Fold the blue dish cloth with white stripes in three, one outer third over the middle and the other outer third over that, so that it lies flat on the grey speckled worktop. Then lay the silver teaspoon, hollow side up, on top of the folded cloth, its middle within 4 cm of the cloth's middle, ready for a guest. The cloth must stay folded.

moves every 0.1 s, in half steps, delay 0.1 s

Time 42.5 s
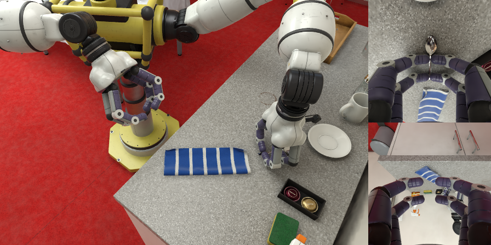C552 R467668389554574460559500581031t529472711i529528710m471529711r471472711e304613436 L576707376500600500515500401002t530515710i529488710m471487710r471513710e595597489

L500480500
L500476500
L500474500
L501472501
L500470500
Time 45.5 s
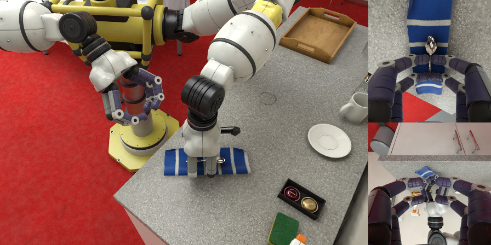C552 R467668389554574460559500581031t529472711i529528710m471529711r471472711e304613436 L511704365500600500501500400002t530515710i529488710m471487710r471513710e576595460

Lt500497499i500504498m500505498r500495498
hold
Lt500498499
Lt500501500i500500499m500500499r500499499
Lt500507501i500492500m500493500r500507500
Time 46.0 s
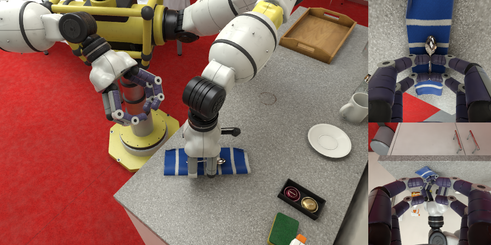C552 R467668389554574460559500581031t529472711i529528710m471529711r471472711e304613436 L511705365500600500501500400002t530515710i529488710m471487710r471513711e577595460

Lt500510501i500488500m500488500r500512500
Lt500508500i500488501
Lm500493500
Lm500497500
hold
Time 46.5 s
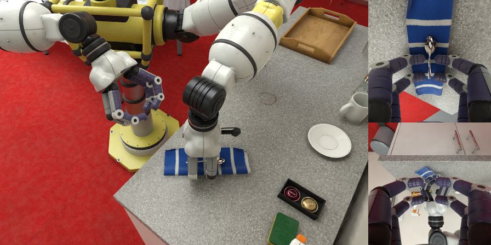C552 R467668389554574460559500581031t529472711i529528710m471529711r471472711e304613436 L511705365500600500501500400024t530525711i529475711m471476710r471525711e577595460

hold
hold
L499496499
L499490499
L499482499
L501470499
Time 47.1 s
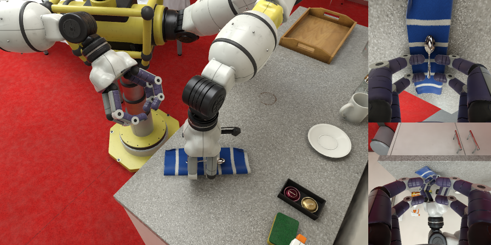C552 R467668389554574460559500581031t529472711i529528710m471529711r471472711e304613436 L511703365500600500501500400025t530525711i529475711m471475710r471525711e577595461

L508462500
L524458505500500503500
L543458512499500511500
L567474526500500521500
L582490534500500527500e606580569
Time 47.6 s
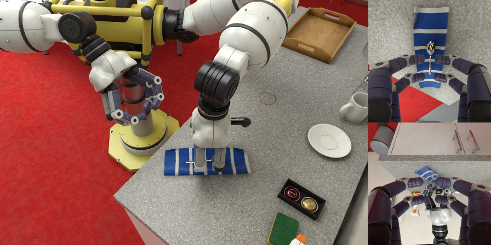C552 R467668389554574460559500581031t529472711i529528710m471529711r471472711e304613436 L519692368492600499501499400025t530525711i529475711m471475710r471525711e586598470

L589502536500500530500
L585504531501500528500
L571508525503500524500
L561512517502500520500
L549516512502500514500
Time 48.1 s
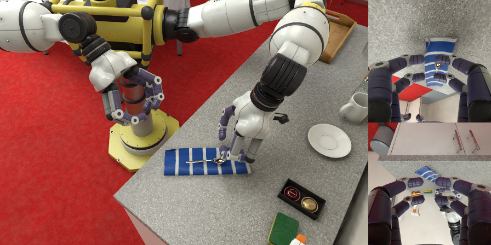C552 R467668389554574460559500581031t529472711i529528710m471529711r471472711e304613436 L538693375469595498501499400025t530525711i529475711m471475710r471525711e607618484

L536514507504500510500
L520508504
L506502500501500499500
hold
hold
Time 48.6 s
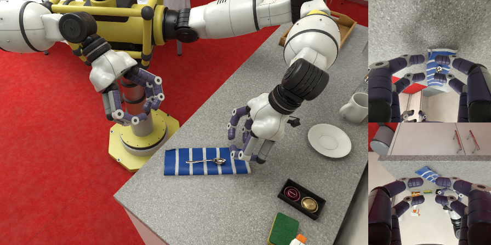C552 R467668389554574460559500581031t529472711i529528710m471529711r471472711e304613436 L544694376462593499501500400025t530525711i529475711m471475710r471525711e612628488

L501516501
L500530503500500500500
L500528508
L501516516
L499508520e515528516
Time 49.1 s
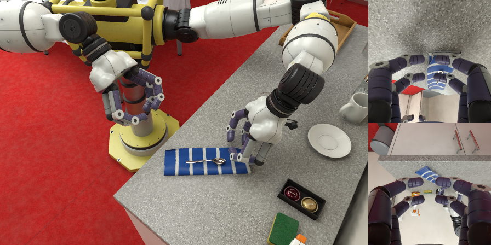C552 R467668389554574460559500581031t529472711i529528710m471529711r471472711e304613436 L544700377463593500501500400025t530525711i529475711m471475710r471525711e613630488

L500508521
L499510520
L499510517
L499510511
L498512504
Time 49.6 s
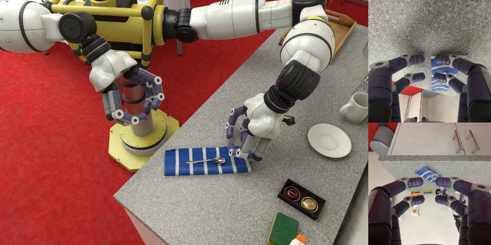C552 R467668389554574460559500581031t529472711i529528710m471529711r471472711e304613436 L544702382463593499502499400025t530525711i529475711m471475710r471525711e617636493

L500508500
hold
hold
Lt500501501
L500500500
L500486503
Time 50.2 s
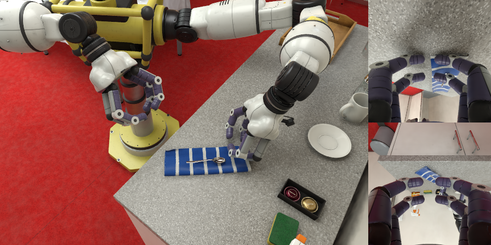C552 R467668389554574460559500581031t529472711i529528710m471529711r471472711e304613436 L544703382463593499501499400025t530525710i529475711m471475710r471525711e617637493

L500468503t500501501
L503450506
L507436510t500499500
L519428518t500499500
L529422523e501494513
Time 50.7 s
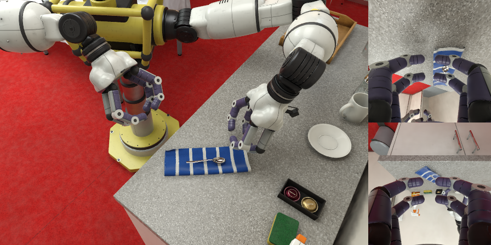C552 R467668389554574460559500581031t529472711i529528710m471529711r471472711e304613436 L545691384463593499501499400025t530525711i529475711m471475710r471525711e616634494

L538424527
L542434532
L541444528
L534454523
L525468518
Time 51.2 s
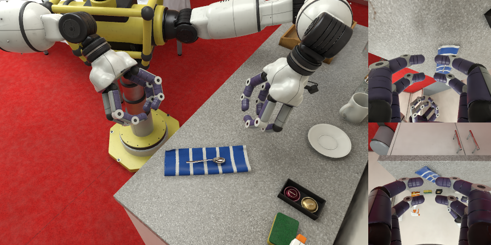C552 R467668389554574460559500581031t529472711i529528710m471529711r471472711e304613436 L555672392462592498502498400025t530525711i529474711m471475710r471525711e618635499

L518478514
L511488506
L504496502
hold
hold
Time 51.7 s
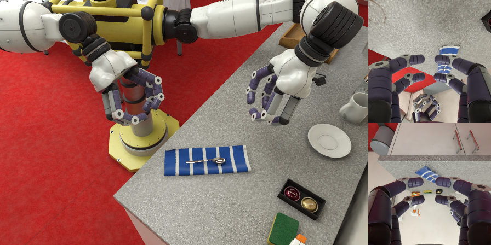C552 R467668389554574460559500581031t529472711i529528710m471529711r471472711e304613436 L559668394462593499501500400025t530525711i529474711m471475710r471525711e618634500

hold
hold
hold
hold
hold
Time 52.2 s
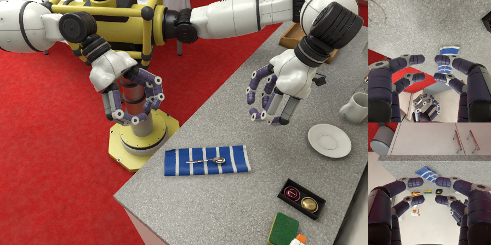C552 R467668389554574460559500581031t529472711i529528710m471529711r471472711e304613436 L559668394463593499501500400025t530525711i529474711m471475710r471525711e618634500

hold
hold
hold
hold
hold
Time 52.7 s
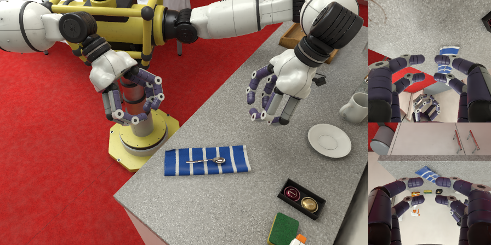C552 R467668389554574460559500581031t529472711i529528710m471529711r471472711e304613436 L559668394463593499501500400025t530525711i529474711m471475710r471525711e618634500

done
